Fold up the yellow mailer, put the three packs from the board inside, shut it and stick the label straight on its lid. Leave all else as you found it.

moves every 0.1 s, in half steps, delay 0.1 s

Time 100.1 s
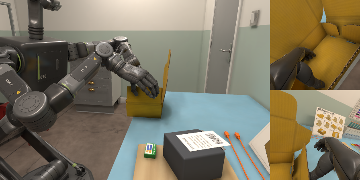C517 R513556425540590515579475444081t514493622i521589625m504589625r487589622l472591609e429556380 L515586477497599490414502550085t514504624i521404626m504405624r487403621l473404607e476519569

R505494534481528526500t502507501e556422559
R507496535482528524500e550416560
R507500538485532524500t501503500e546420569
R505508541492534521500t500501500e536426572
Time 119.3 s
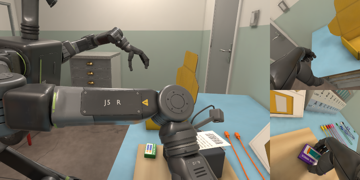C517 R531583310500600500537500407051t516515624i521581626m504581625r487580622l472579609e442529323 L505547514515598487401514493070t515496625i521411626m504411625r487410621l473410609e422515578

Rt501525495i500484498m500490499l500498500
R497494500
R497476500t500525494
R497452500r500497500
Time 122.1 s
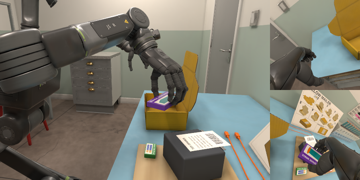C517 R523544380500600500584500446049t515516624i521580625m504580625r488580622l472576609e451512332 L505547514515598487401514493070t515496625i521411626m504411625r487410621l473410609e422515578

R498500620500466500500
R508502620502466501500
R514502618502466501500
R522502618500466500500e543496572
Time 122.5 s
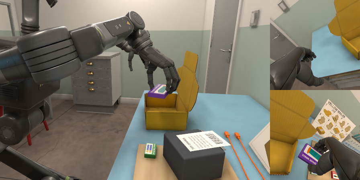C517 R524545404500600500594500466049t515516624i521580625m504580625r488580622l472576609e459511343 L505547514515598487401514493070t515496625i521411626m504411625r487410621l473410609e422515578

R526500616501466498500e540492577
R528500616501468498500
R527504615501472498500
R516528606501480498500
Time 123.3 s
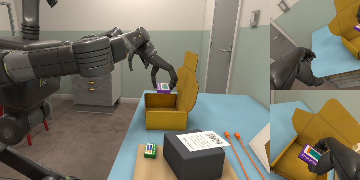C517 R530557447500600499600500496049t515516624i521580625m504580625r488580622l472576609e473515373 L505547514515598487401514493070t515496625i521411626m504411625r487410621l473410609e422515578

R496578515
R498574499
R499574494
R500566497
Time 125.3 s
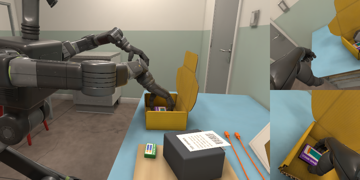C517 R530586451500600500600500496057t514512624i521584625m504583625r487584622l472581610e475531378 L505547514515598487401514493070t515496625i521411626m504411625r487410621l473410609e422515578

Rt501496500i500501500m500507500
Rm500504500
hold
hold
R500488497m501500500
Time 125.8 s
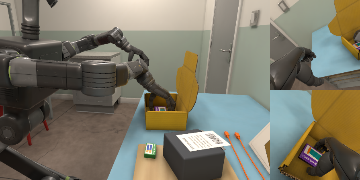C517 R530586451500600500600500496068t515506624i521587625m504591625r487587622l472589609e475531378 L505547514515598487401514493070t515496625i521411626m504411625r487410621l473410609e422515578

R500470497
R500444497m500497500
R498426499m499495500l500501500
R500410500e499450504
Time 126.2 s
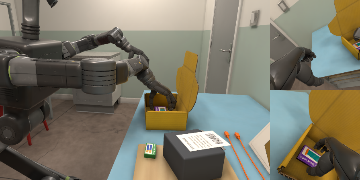C517 R530582451500600500600500496068t515506624i521587625m505591625r487587622l472589609e475528377 L505547514515598487401514493070t515496625i521411626m504411625r487410621l473410609e422515578

R502398501m500498500
R503394482
R503404450
R503414420
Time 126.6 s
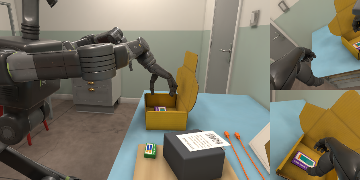C517 R531562450500600500600500496066t515506624i521587625m504587625r487587622l472589609e474518377 L505547514515598487401514493070t515496625i521411626m504411625r487410621l473410609e422515578

R502418410e479462434
R495432406e476470432
R484460398500502500500e470486420
R473486392e462500410
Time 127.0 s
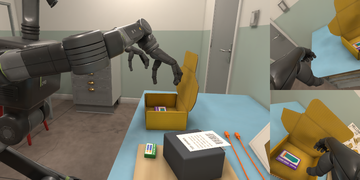C517 R531546434500600500600500496066t515506624i521587625m504587625r487587622l472589609e470511364 L505547514515598487401514493070t515496625i521411626m504411625r487410621l473410609e423515578

R468496386500504500500
R466498388
R469500387499504502500
R475500386499504502500
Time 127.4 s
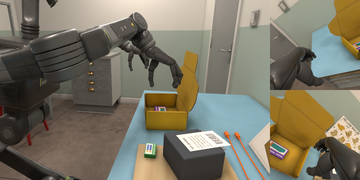C517 R526544412501600500600499494066t515506624i521587625m504587625r487587622l472589609e461512345 L505547514515598487401514493070t515496625i521411626m504411625r487410621l473410609e422515578

R483500385e439510427
R490502383502504501500e437508433
R496502382502504501500
R503500382500504500500
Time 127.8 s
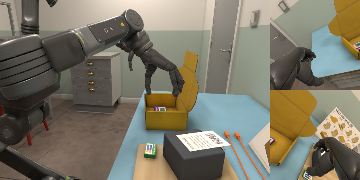C517 R522545392500600500600500492066t515506624i521587625m504587625r487587622l472589609e449515330 L505547514515598487401514493070t515496625i521411626m504411625r487410621l473410609e422515578

R513498385500504500500
R510500386
R498498386500504500500
R478494386498504499500
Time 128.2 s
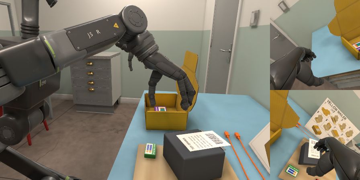C517 R524545366500600500599500489066t515506624i521587625m504587625r487587622l472589609e439518321 L505547514515598487401514493070t515496625i521411626m504411625r487410621l473410609e422515578

R462494390498504499500e429504462
R452504397500504500500
R448520406500504500500
R448540409
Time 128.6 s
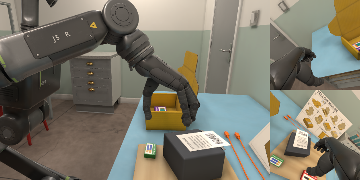C517 R518545344500600500599500487066t515506624i521587625m504587625r487587622l472589609e425520314 L505547514515598487401514493070t515496625i521411626m504411625r487410621l473410609e422515578

R448548409500504500500
R458540429
R476520462
hold
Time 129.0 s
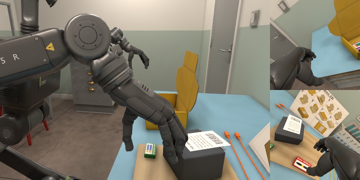C517 R508554327500600500599500484066t515506624i521587625m504587625r487587622l472589609e410524309 L505547514515598487401514493070t515496625i521411626m504411625r487410621l473410609e422515578

hold
hold
hold
hold
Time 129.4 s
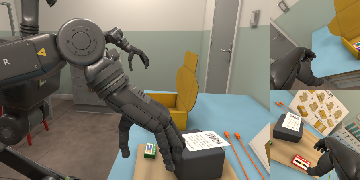C517 R507555326500600500599500484066t515506624i521587625m504587625r487587622l472589609e409525309 L505547514515598487401514493070t515496625i521411626m504411625r487410621l473410609e422515578

R500534500500502500500
R500572500500504500500
R498592499500504500500
R497588500
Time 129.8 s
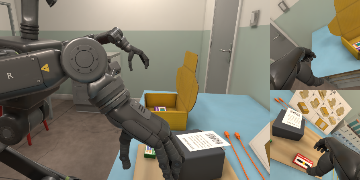C517 R508564325500600500598500483066t515506624i521587625m504587625r487587622l472589609e408526309 L505547514515598487401514493070t515496625i521411626m504411625r487410621l473410609e422515578

R497578500500502500500
R497568500
R500554500
R499538502
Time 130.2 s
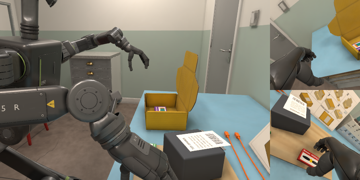C517 R507579325500600500598501482066t515506624i521587625m504587625r487587622l472589609e407528309 L505547514515598487401514493070t515496625i521411626m504411625r487410621l473410609e422515578

R499520502
hold
hold
Rt500503500i500498500m500497500r500497500l500499500
Rt500509500i500492500m500492500r500492500l500494500
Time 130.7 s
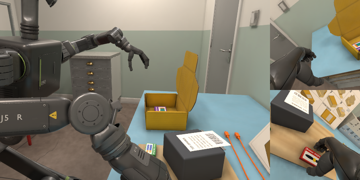C517 R508583325500600500598500481066t515506624i521587625m504587625r487587622l472589609e407529309 L505547514515598487401514493070t515496625i521411626m504411625r487410621l473410609e422515578

Rt500512500i500488500m500488500r500488500l500491499
Rt500511500i500488500m500488500r500488500l500493499
Rt500510500i500489500m500489500r500490500l500492499
Rt500508500i500494500m500495500l500495500
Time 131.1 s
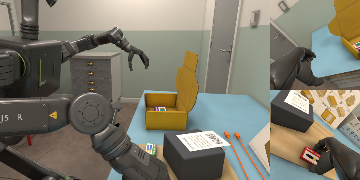C517 R508583325500600500598500481046t515516624i521577626m504577625r487577622l473579609e407529309 L505547514515598487401514493070t515496625i521411626m504411625r487410621l473410609e422515578

Rt500502499i500498499m500499499r500499500l500494500
Rt501513497i500494498m500498499r500498499l500495500
R497496500t501523494i500489497m500495498r500496499
R499476502t501525493i500487497m500494498
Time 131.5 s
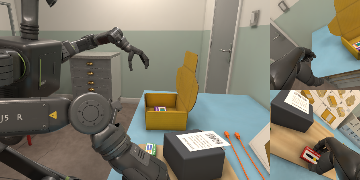C517 R508583325500600500598500481038t516519624i521572625m504572625r487572622l472571609e407529309 L505547514515598487401514493070t515496625i521411626m504411625r487410621l473410609e422515578

R499452502t501525494i500485497m500492498l500499500
R499422502l500498500
R497400500r501496499
R496390502t500525493
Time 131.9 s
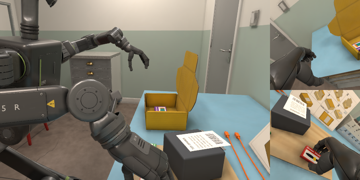C517 R508575325500600500598500481036t516520624i521571625m504571625r487571622l472569609e407528309 L505547514515598487401514493070t515496625i521411626m504411625r487410621l473410609e422515578

R496396502e510480500
R496430502
R497468500
hold
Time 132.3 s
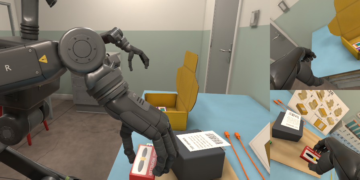C517 R507558326500600500598500481036t516520624i521571625m504571625r488571622l472568609e408525309 L505547514515598487401514493070t515496625i521411626m504411625r487410621l473410609e422515578

hold
hold
R499498502
hold
R500498503
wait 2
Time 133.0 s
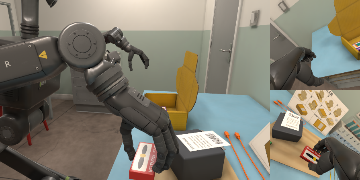C517 R507556326500600500598500481036t516521624i521571625m504571625r488571622l472568609e409525309 L505547514515598487401514493070t515496625i521411626m504411625r487410621l473410609e422515578

hold
R518476536500498500500
R539454571
R551442593498496499500
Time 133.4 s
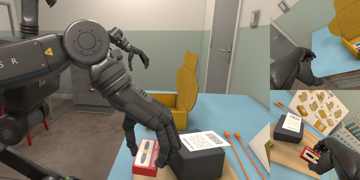C517 R509554330500600501598500482036t516521624i521571625m504571625r488571622l472568609e411524309 L505547514515598487401514493070t515496625i521411626m504411625r487410621l473410609e423515578

R551446595498496499500
R548466600500496500500e578476533
R544484605500496500500
R534494608500496500500
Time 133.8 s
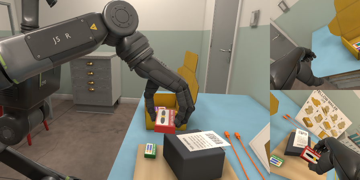C517 R520545349500600500599500485036t516521624i521571625m504571625r488571622l472568609e427520315 L505547514515598487401514493070t515496625i521411626m504411625r487410621l473410609e422515578

R522496611500496500500
R504496615501496498500
R491496616500496497500e550488537
R486496616500494500500e551482543
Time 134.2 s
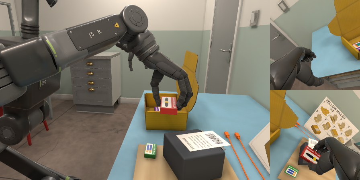C517 R524545371500600500599500487036t516521624i521571625m504571625r488571622l472568609e440518323 L505547514515598487401514493070t515496625i521411626m504411625r487410621l473410609e422515578

R490496617500494500500e558482553
R498496620t499525493i499485496m501493498e562484561
R505498621500496500500e565486571
R514498618500494500500e565486581
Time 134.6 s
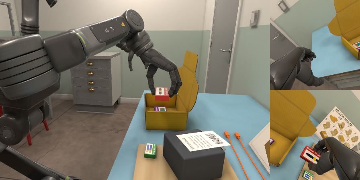C517 R523545395500600500600500491036t515521624i521571625m504571625r488571622l472568609e451515332 L505547514515598487401514493070t515496625i521411626m504411625r487410621l473410609e422515578

R522498614e560488584
R524498612500496500500e556490592
R524498612501496498500e550488594
R522498614501494498500
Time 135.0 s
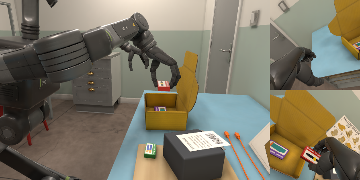C517 R528545418500600499600500494036t515521624i521571625m504571625r488571622l472568609e464512349 L505547514515598487401514493070t515496625i521411626m504411625r487410621l473410609e422515578

R520502610
R511530603
R500562590
R492578584e520532567
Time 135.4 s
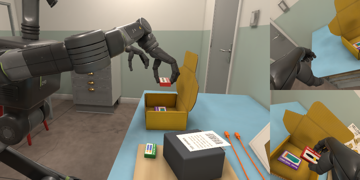C517 R531549440500600499600500496036t515521624i521571625m504571625r488571622l472568609e472512368 L505547514515598487401514493070t515496625i521411626m504411625r487410621l473410609e422515578

R490576577
R492570551
R494570521
R498566499
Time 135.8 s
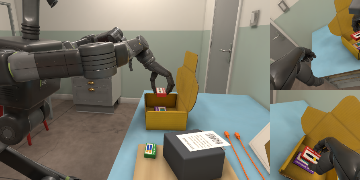C517 R530564454500600499600500496036t515521624i521571625m504571625r488571622l472568609e475519380 L505547514515598487401514493070t515496625i521411626m504411625r487410621l473410609e422515578

R500564493
R501554496e500526500
R501542498e500518503
R500532500
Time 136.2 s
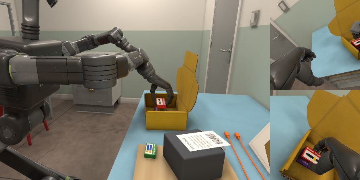C517 R531577453500600500600500496036t515521624i521571625m504571625r488571622l472568609e475526379 L505547514515598487401514493070t515496625i521411626m504411625r487410621l473410609e423515578

R498526496
R498514496
hold
R498498499
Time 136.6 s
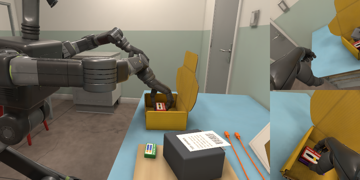C517 R531581453500600500600500496036t515521624i521571625m504571625r488571622l472568609e475528379 L505547514515598487401514493070t515496625i521411626m504411625r487410621l473410609e422515578

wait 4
R498496496
hold
R498496496t501525493
hold
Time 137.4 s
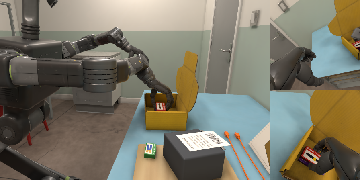C517 R531581453500600500600500496036t515521624i521571625m504571625r488571622l472568609e475528379 L505547514515598487401514493070t515496625i521411626m504411625r487410621l473410609e422515578

hold
Rt500513497i500493498m500496499r500498500
Rt499500500i500499500m500499500r500500501
Rt500499500i500501500m500501500r500501500l500501500
Rt500499500i500502500m500502500r500502499l500502500
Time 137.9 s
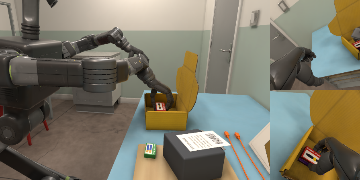C517 R531581453500600500600500496038t515519624i521571625m504572625r488572622l472568609e475528379 L505547514515598487401514493070t515496625i521411626m504411625r487410621l473410609e422515578

Ri500502500m500503500r500503499l500503500
Rt500499500i500503500m500503500r500503500l500504500
Rt500494500i500507500m500507500r500508500l500512500
Rl500512500
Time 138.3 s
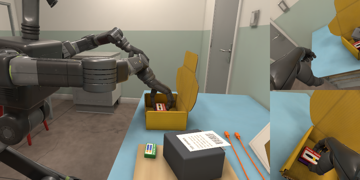C517 R531581453500600500600500496044t515517624i521575625m504576625r488575622l472572609e475528379 L505547514515598487401514493070t515496625i521411626m504411625r487410621l473410609e422515578

Rt500497500l500509500
Rr500501500
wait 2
R498488499
R498472499
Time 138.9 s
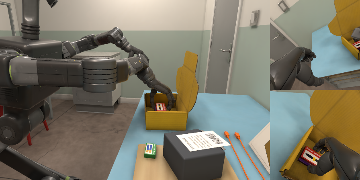C517 R531581453500600500600500496053t515513624i521580625m504581625r488581621l472584609e475528379 L505547514515598487401514493070t515496625i521411626m504411625r487410621l473410609e422515578

R500454497
R500444497
R497432498
R497420498e498454503
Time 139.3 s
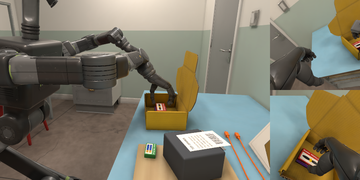C517 R531576453500600500600500496053t515513624i521580625m504581625r488581621l472584609e475525379 L505547514515598487401514493070t515496625i521411626m504411625r487410621l473410609e422515578

R496414479500494500500t500495500i500506500m500505500r500505500l500505500
R495414444500486500500
R494418414500480500500i500504500
R497420400502478501500t500493500i500506500m500507500r500507500l501505498
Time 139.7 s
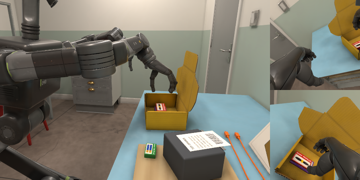C517 R531560450500600500600500498059t515510624i521584625m504584625r488584622l472587609e474517374 L505547514515598487401514493070t515496625i521411626m504411625r487410621l473410609e422515578

R496434405500472500500e470482416
R492460417499466502500i500504500l500504499e466494418
R488482426499462502500l500501500e468506426
R485490429500460500500
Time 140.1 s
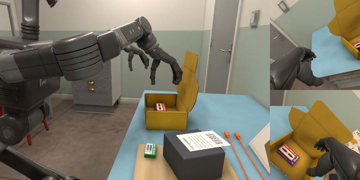C517 R530546430500600500598500519073t515503624i521591625m504591625r488592622l473593608e468513356 L505547514515598487401514493070t515496625i521411626m504411625r487410621l473410609e422515578

R485496429500460500500
R483496430500458500500
R483498430502458501500
R483496430502458501500
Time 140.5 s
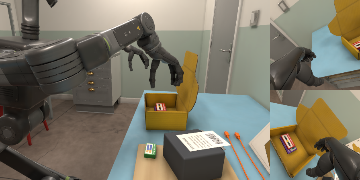C517 R527545416500600499589500545074t515502624i521591626m504591625r488592622l473593608e461517343 L505547514515598487401514493070t515496625i521411626m504411625r487410621l473410609e422515578

R484498428500458500500
R485498429500458500500
R485498429500458500500
R484498431500458500500e476508475
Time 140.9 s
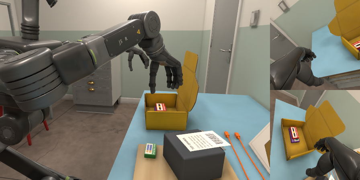C517 R523545403500600500572500569074t515502624i521591626m504591625r488592622l473593608e454522334 L505547514515598487401514493070t515496625i521411626m504411625r487410621l473410609e422515578

R480504433500458500500
R476516435500458500500
R472528437499458502500
R471532436499458502500
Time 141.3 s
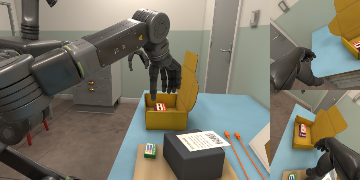C517 R520546389500600500550500587074t515502624i521591626m504591625r488592622l473593608e448524328 L505547514515598487401514493070t515496625i521411626m504411625r487410621l473410609e422515578

R471532436500458500500
R471532436500458500500
R475526449500466500500
R488512473
